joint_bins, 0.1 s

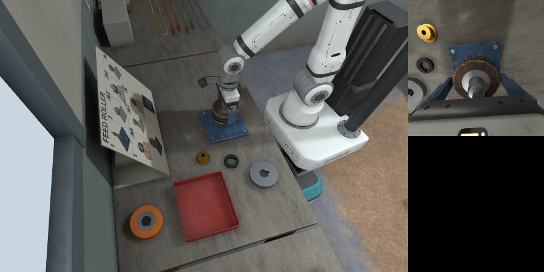R joints 12 0 134 0 46 -3, 382 -68 96, 0 0 -100, -16 -99 0, 110. Torso joints 430. Base. Camera 709 458 806, -24 -52 -82, -91 40 1

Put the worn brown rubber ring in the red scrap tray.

128 128 128 128 128 128 197 128 128 128 128
